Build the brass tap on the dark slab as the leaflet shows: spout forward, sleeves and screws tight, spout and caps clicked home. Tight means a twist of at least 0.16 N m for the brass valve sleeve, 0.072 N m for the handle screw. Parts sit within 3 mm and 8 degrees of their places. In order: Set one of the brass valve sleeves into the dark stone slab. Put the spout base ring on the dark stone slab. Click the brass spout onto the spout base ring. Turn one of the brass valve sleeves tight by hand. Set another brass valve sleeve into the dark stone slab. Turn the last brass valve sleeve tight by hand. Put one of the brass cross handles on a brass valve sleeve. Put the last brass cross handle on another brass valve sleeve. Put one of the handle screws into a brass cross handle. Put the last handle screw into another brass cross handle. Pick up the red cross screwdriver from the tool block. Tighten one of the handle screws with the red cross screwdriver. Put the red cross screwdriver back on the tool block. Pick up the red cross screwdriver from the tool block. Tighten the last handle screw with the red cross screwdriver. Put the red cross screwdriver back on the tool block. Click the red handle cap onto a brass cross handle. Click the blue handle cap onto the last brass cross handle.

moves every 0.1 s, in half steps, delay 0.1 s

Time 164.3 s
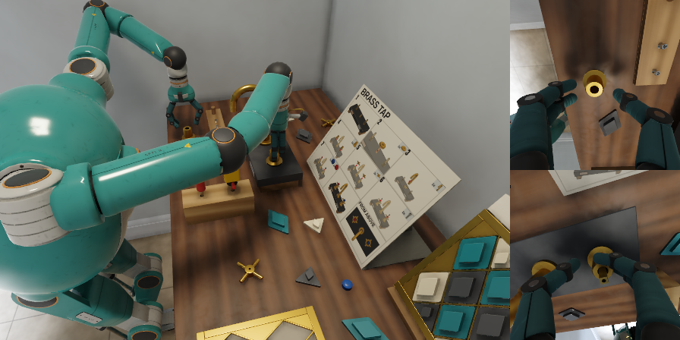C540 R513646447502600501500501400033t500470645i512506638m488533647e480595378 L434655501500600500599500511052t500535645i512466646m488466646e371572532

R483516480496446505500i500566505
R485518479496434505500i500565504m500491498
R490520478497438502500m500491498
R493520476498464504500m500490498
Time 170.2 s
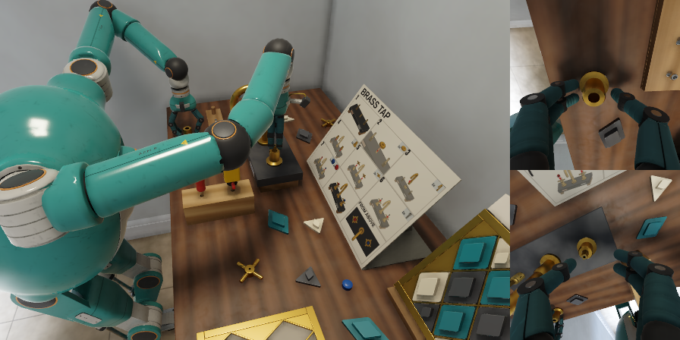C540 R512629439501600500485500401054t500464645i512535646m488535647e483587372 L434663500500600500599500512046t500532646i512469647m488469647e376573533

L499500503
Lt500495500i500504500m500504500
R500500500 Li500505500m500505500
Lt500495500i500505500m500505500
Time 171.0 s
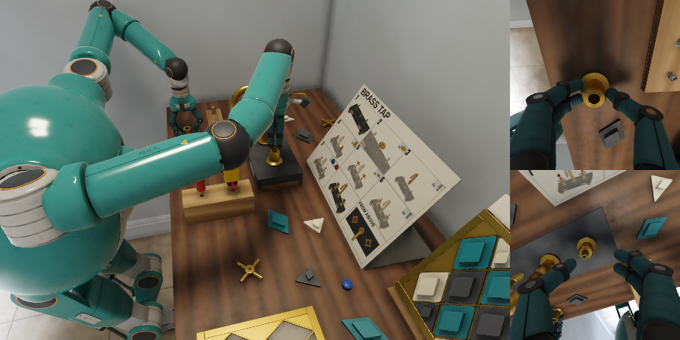C540 R512630439501600500485500401054t500464645i512535646m488535647e483587372 L434663500500600500599500512029t500523646i512477647m488477647e375573533

Lt500499500i500505500m500505500
Li500505500m500502500
Lt500494498i500503499m500503499
Lt500485495i500508497m500508497
Lt500478491i500513495m500514495
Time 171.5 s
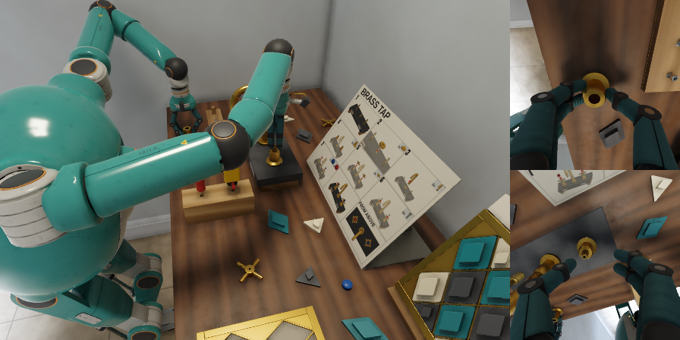C540 R512630439501600500485500401054t500464645i512535646m488535647e483587372 L434663500500600500599500512025t500522646i512480647m488479647e375573533

Lt500478490i500515494m500516494
Lt500479491i500516494m500517494
hold
hold
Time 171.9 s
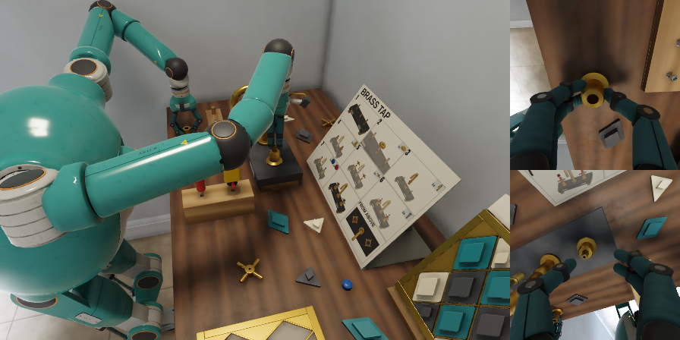C540 R512630439501600500485500401054t500464645i512535646m488535647e483587372 L434663500500600500599500512022t500519645i512480646m488480646e375573533

R503498494500492500500 L500484500500496500500
R504496484500484500500 L499468498500490500500
R508494474501478502500 L501456497499484498500
R510494466501472502500t500499500i500501500m500501500 L503450498500476500500
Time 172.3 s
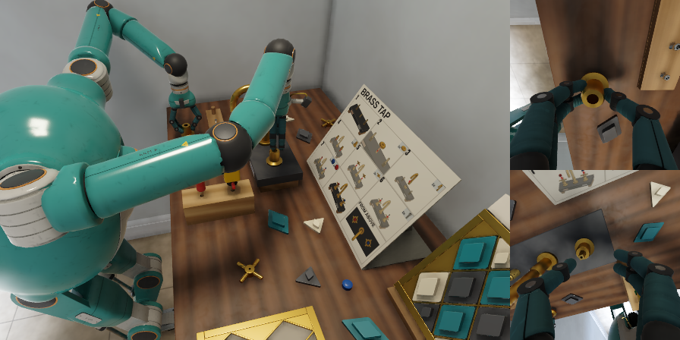C540 R513629436500600500496500400054t500464645i512535646m488535647e484587369 L434657500500600500598500518022t500519645i512480646m488480646e372572533

R510494462500468500500 L508448502500470500500
R509494460500466500500 L517448506500466500500
R509494460500464500500 L526452505500464500500
R509496460500462500500t500499500i500501500m500501500 L535454505500462500500
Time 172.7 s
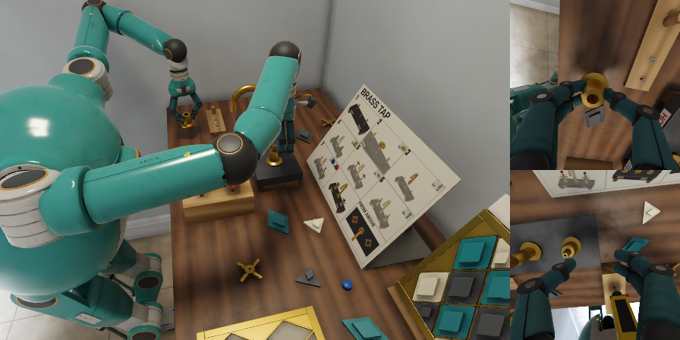C540 R515627427500600500522500402056t500463645i512536646m488536647e487587360 L438646501500600500591500542022t500519645i512480646m488480646e372571532

R507498461500464500500e509484460 L541458506501462502500
R507496461498464501500i500501500m500501500 L541462506501462502500
R505494462498464501500 L545466506500462500500
R504498463501464502500t500499500i500501500m500501500 L547470505500464500500
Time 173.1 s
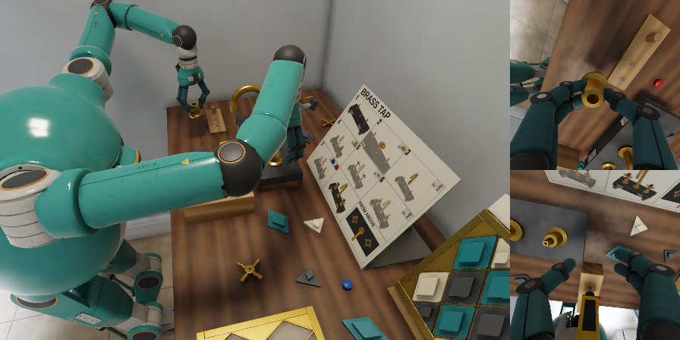C540 R516626419500600500548500412057t500462645i512536646m488536646e488585352 L447637502500600500574500567022t500519645i512480646m488480646e380570533

R503500461501464502500e504498460 L546478503500464500500
R503500461500462500500t500499500i500502500m500501500 L543484502500462500500
R499498463500462500500m500501500e501494462 L541486503500462500500
R498500464500464500500t500499500e498484462 L541484503500464500500
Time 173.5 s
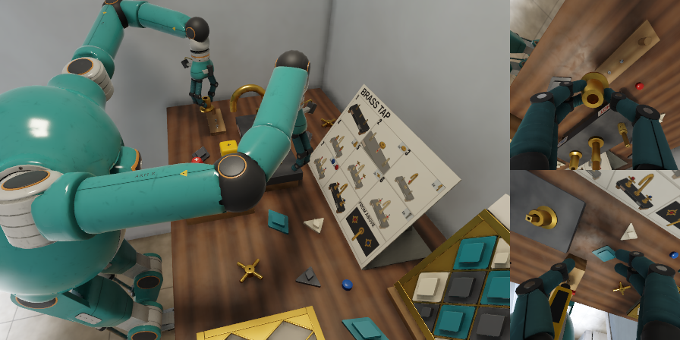C540 R517626410500600500571500429059t500462645i512538646m488537646e489585343 L457633503499600500553501585022t500519645i512480646m488480646e389570533

R499500466500464500500m500501500 L540482502502464499500
R499500466500464500500t500499500i500501500m500502500 L539484500502462499500
R498502464499462503500t500499500 L540486502499462498500e534492491
R497500463500464500500t500498500i500502500e498500464 L543488502499464498500
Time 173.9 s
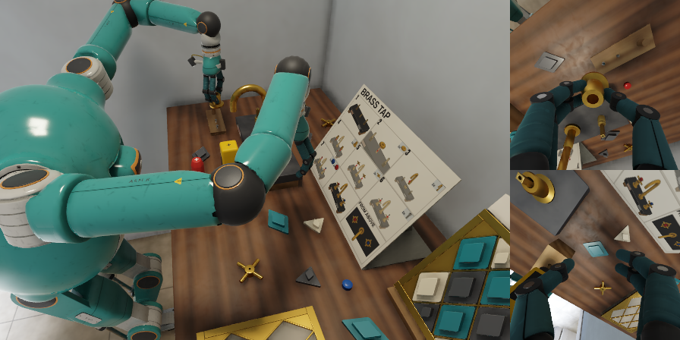C540 R516626403500600500588501452060t500461645i512538646m488538646e489584335 L466630503500600500526500596022t500519645i512480646m488480646e397569532

R494502462500464500500 L545488501500464500500
R495502464500464500500t500498500m500502500 L547488500500462500500
R494510466498464501500 L548494499500462500500
R495506468500462500500i500501500 L548494499502464499500
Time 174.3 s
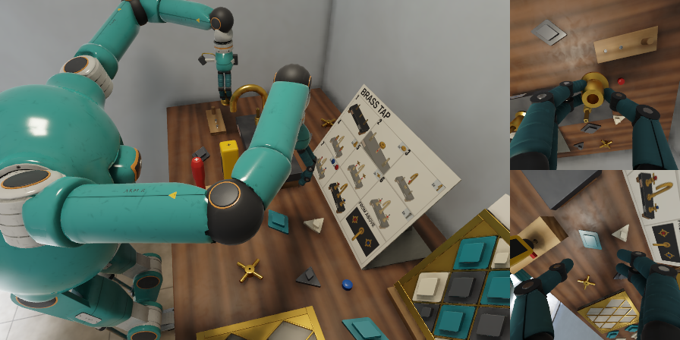C540 R515627395500600500598500478064t500459645i512540646m488540646e488585327 L476628503500600499498501600022t500519645i512480646m488480646e406567530

R492506467500462500500t500499500 L543494498502466499500
R490510464500464500500t500498500i500502500m500501500 L538496498500470500500
R490510464500464500500 L531498498500476500500
R490510464500464500500i500502500m500502500 L522500498500482500500
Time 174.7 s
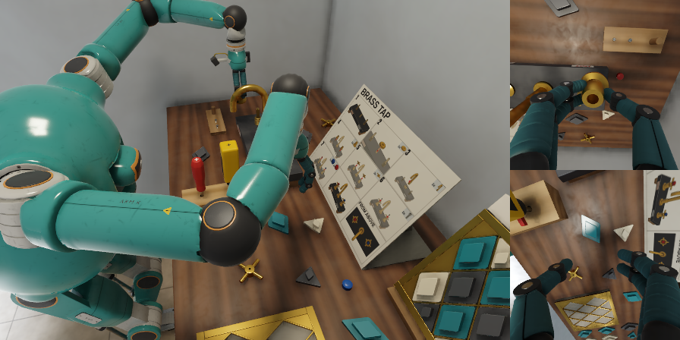C540 R513629387500600500600500506066t500457645i512541646m488541646e486587319 L485627503500600500476500597022t500519645i512480646m488480646e414567527

R490508467500464500500 L513498499
R488510468499464503500t500499500i500502500m500502500
R487510470499464503500e491498468
R487508470500464500500t500499500 Lt500481492i500517493m500518493
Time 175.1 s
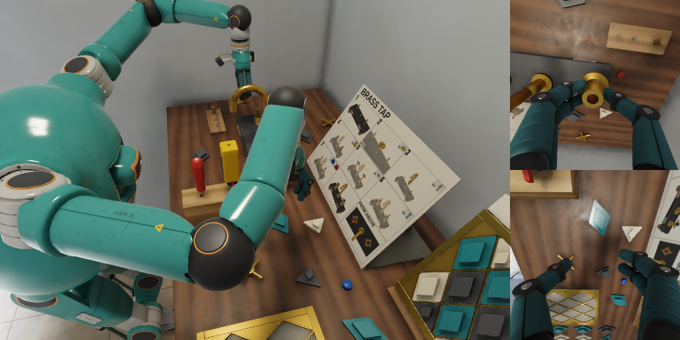C540 R511631380499600500594501534069t500457645i512543646m488542646e484587312 L486627503500600500472500596022t500519645i512480646m488480646e415568526

R486508473500464500500t500499500 L497500499500498500500
R486506476500462500500t500499500m500501500
R487514478500462500500t500499500 L500500500500500500500
R490514478500464500500t500499500i500501500m500502500
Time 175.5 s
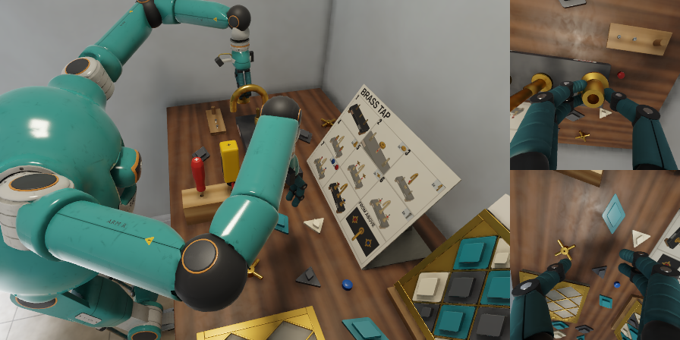C540 R508634374500600500581500559070t500456645i512543646m488543646e481588306 L486627503500600500471500596022t500519645i512481646m488480646e415568526

R490514478500464500500t500499500m500501500
R489516477500464500500t500499500i500502500m500501500
R487516478500464500500t500499500
R485516479500464500500t500499500m500501500
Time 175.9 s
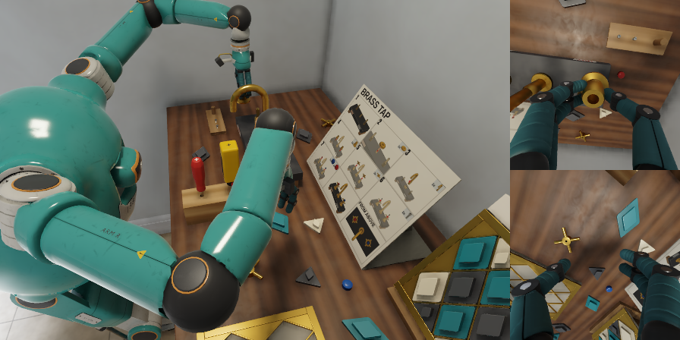C540 R505637370500600500562500579072t500455645i512544646m488544646e479590300 L486627503500600500471500596022t500519645i512481646m488480646e415568526

R485516479500462500500
R485516479500462500500
R484516481501464502500
R485518483501464502500t500499500i500501500m500501500
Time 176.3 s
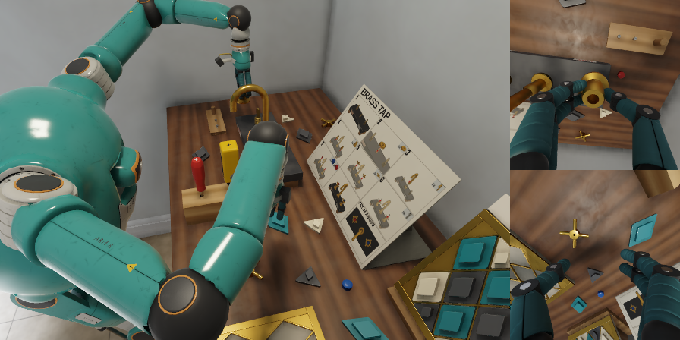C540 R502640365500600501537500593073t500454645i512545646m488544646e476591295 L486627503500600500471500596022t500519645i512481646m488480646e415568526

R484520484500464500500
R484520484500464500500
R485518486500466500500e486498485
R486518488500470500500t500499500m500501500
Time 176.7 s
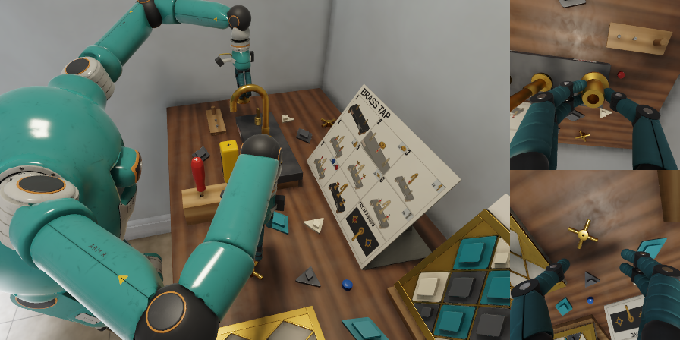C540 R498645362500600501510499599074t500454645i512545646m488545646e473592291 L486627503500600500471500596022t500519645i512481646m488480646e415568526

R488514491500476500500 L500500500
R489512493498484501500
R495504496500492500500
hold
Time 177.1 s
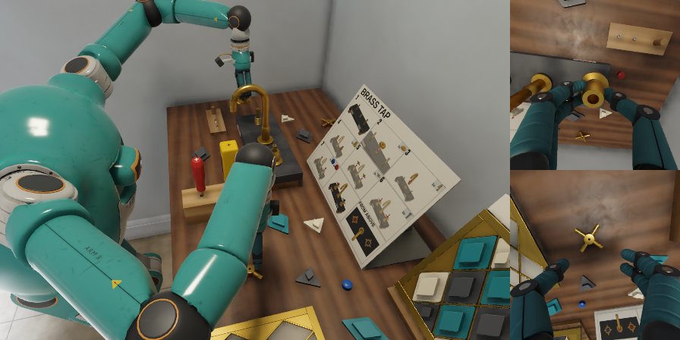C540 R496647360500600500497500600075t500453645i512545646m488546646e471592290 L486627503500600500471500596022t500519645i512481646m488480646e415567526

R500500500500500500500
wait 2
L503500498500492500500
L510500497500484500500
L516500495499478498500
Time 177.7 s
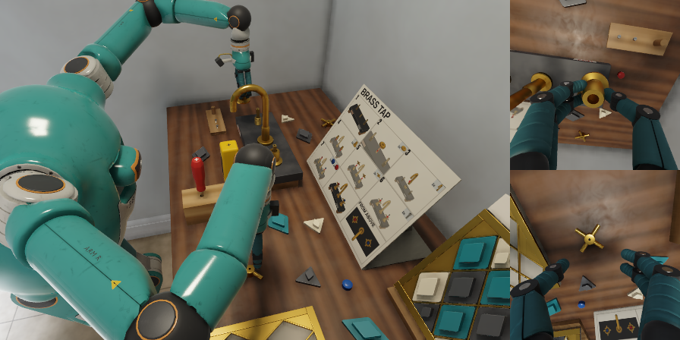C540 R496647360500600500497500600075t500453645i512545646m488546646e471592290 L487627503500600500468500595022t500519645i512481646m488480646e416567526

L519500493499470498500
L524500493501466497500
L525502492501464497500
L524506490499464498500
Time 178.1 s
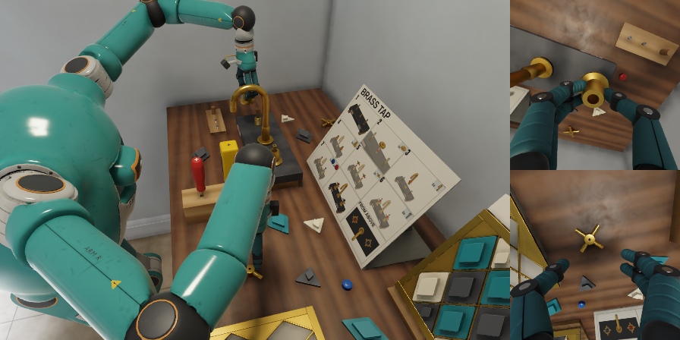C540 R496647360500600500497500600075t500453645i512545646m488546646e471592290 L491627501501600500447501585022t500519645i512481646m488480646e420568524

L520508491499464498500
L520508491501464497500
L519510493501468497500
L515512494500482500500
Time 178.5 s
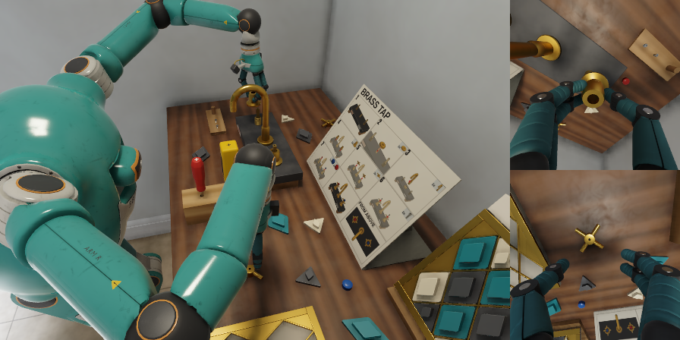C540 R496647360500600500497500600075t500453645i512545646m488546646e471592290 L496629499503600500426502567022t500519645i512481646m488480646e424568522

L511512496
hold
L502502499
hold
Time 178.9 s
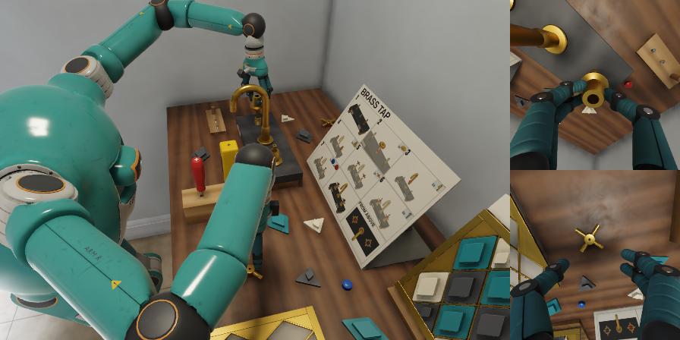C540 R496647360500600500497500600075t500453645i512545646m488546646e471592290 L498631499503600500423502563022t500519645i512481646m488480646e426569521

hold
L501500497
L501502497
L502506499
L500510500
